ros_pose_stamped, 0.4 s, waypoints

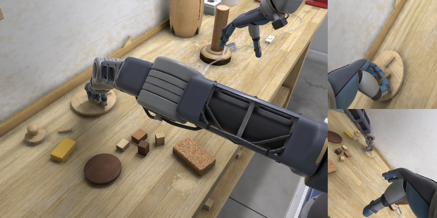R 558 -161 269, 0 0 -100, 100 0 0, 81, tips 13 -10 103, 18 89 104, 3 90 105, -11 90 102. L 930 15 20, 0 0 -100, -96 27 0, 0, tips 15 -29 90, 16 -47 92, 5 -37 53, -8 -36 47. Camera 336 538 667, 41 -63 -66, -83 -56 2
right_pose: {position: {x: 0.5583, y: -0.1613, z: 0.2692}, orientation: {x: -0.708, y: -0.707, z: 0.001, w: 0.000}}
right_gripper: {position: 0.0806}
right_thumb: {thumb_x: 0.0125, thumb_y: -0.0103, thumb_z: 0.1033}
right_index: {index_x: 0.0178, index_y: 0.0890, index_z: 0.1043}
right_middle: {middle_x: 0.0033, middle_y: 0.0896, middle_z: 0.1053}
right_ring: {ring_x: -0.0106, ring_y: 0.0899, ring_z: 0.1022}
left_pose: {position: {x: 0.9298, y: 0.0154, z: 0.0202}, orientation: {x: 0.603, y: -0.798, z: -0.001, w: 0.001}}
left_gripper: {position: 0.0002}
left_thumb: {thumb_x: 0.0149, thumb_y: -0.0292, thumb_z: 0.0903}
left_index: {index_x: 0.0158, index_y: -0.0466, index_z: 0.0915}
left_middle: {middle_x: 0.0053, middle_y: -0.0374, middle_z: 0.0529}
left_ring: {ring_x: -0.0084, ring_y: -0.0357, ring_z: 0.0468}

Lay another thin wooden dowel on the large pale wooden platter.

right_pose: {position: {x: 0.5583, y: -0.1613, z: 0.2692}, orientation: {x: -0.707, y: -0.707, z: 0.001, w: 0.000}}
left_pose: {position: {x: 0.9296, y: 0.0151, z: 0.0130}, orientation: {x: 0.603, y: -0.798, z: 0.000, w: 0.001}}
left_gripper: {position: 0.0000}
left_thumb: {thumb_x: 0.0150, thumb_y: -0.0281, thumb_z: 0.0903}
left_index: {index_x: 0.0158, index_y: -0.0476, index_z: 0.0915}
left_middle: {middle_x: 0.0053, middle_y: -0.0369, middle_z: 0.0536}
left_ring: {ring_x: -0.0083, ring_y: -0.0353, ring_z: 0.0472}
